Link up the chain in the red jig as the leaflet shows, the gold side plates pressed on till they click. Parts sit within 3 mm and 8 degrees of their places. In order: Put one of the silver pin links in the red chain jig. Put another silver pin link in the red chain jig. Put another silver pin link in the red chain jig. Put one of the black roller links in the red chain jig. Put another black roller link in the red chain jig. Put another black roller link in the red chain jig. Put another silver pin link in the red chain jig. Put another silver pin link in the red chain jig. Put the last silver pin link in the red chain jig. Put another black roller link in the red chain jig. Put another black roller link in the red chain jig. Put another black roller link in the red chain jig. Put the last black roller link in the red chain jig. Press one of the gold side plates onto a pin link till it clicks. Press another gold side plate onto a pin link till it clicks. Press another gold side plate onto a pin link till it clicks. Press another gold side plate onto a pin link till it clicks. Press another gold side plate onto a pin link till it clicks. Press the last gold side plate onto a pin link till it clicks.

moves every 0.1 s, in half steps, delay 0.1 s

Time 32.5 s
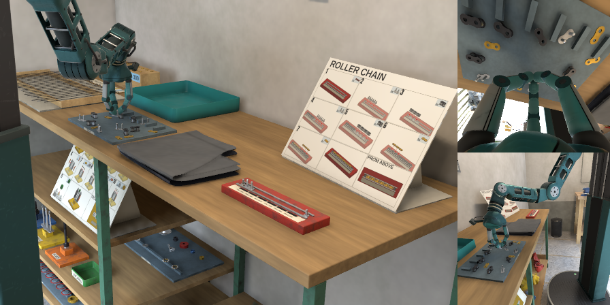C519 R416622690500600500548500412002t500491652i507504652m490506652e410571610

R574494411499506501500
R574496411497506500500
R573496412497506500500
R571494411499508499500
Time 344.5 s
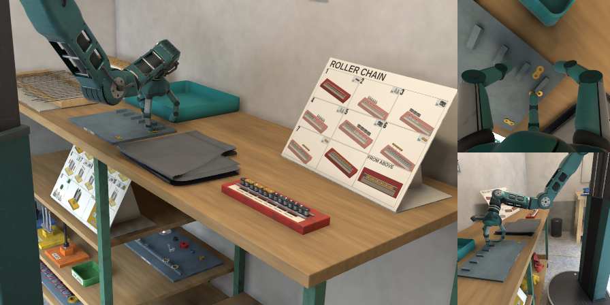C519 R445629689505598520573510433079t500452653i541524653m459523652e424585610

R495506485m498501500
R492506476
R491504475m495503501
R492502482m494504502
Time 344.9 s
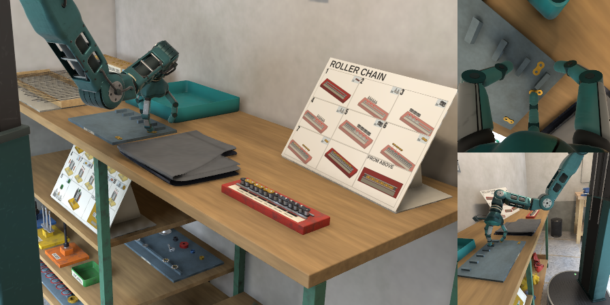C519 R444630687505598520573510433077t500452653i541524653m462522651e423587607

R497498492m493504502
R500490497m493504501
R500482497t500503500i497498500m501500499
R498482487493500502500t500509494i493496493m510494490
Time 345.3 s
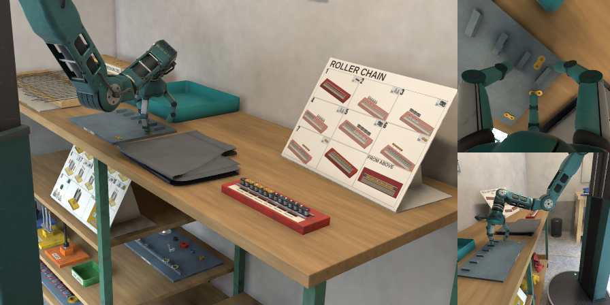C519 R444628685505598520573510433081t500452653i541524653m456525653e422588606

R497488475486500503500t500512489i489494488m510494492
R496496469482500505500t500512486i490494485m510494488
R496502469482500505500t500511489i491495489m509495490
R497506475482500505500t500509493i491495494m510494492
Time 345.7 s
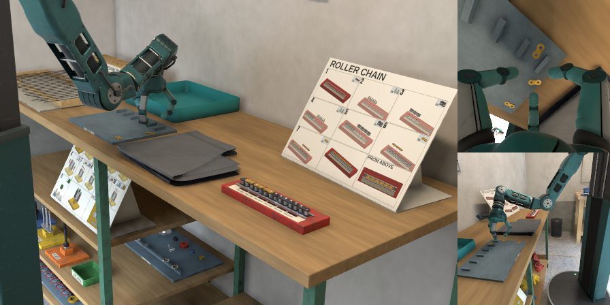C519 R443626679502599510573505432053t500465641i529517640m469518642e423587606

R498508479482500505500t500506497i491495498m509495496
R498508484487500502500i495497499
R498508490t500502500i496497500m504497500
Rt500504500m503498500
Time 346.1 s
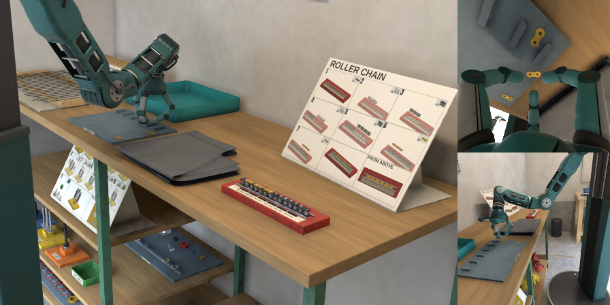C519 R443628675500600500573500432034t500473636i521512636m479512636e424586608

Rt500502500i499500500m500500499
Rt500505498i495497497m505497497
Rt500501500i499499500m501499500
Rt500502499i497498498m503498499
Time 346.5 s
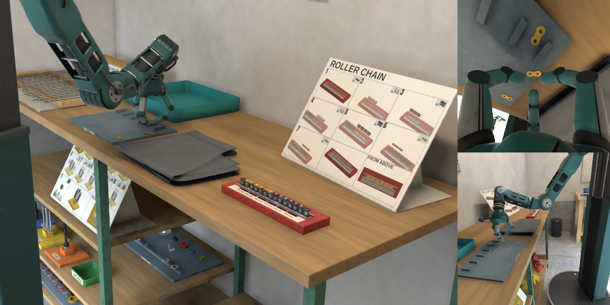C519 R443628675500600500573500432027t500477635i518510635m482511635e423587607

Rt500507497i491495495m509495495
Rt500501500i499499500m501500500
Rt500504499i495497498m505497498
Rt500497503i506503504m494503504
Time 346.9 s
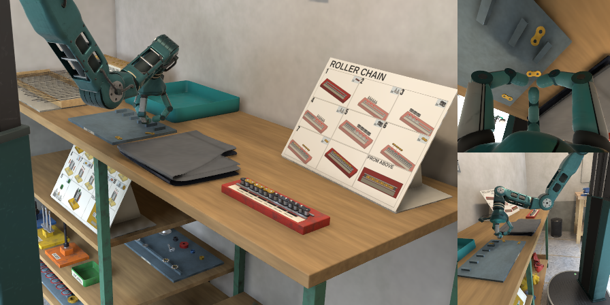C519 R443628675500600500573500432017t500481634i513507633m486508633e423587607

hold
R500502500
R500518500
R500536500499498501500
